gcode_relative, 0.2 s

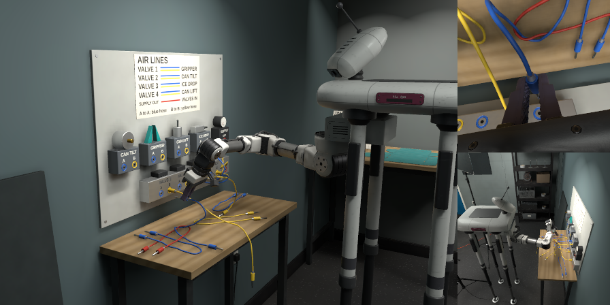R 728 242 996, 50 3 -87, -7 100 -1, 14. Base. Camera -270 1587 1491, 50 -84 -19, -86 -51 0

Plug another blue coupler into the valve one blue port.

G91 G1 X21.3 Y-0.5 Z-2.1 A0.0 B-0.1 C-2.4 S0.0
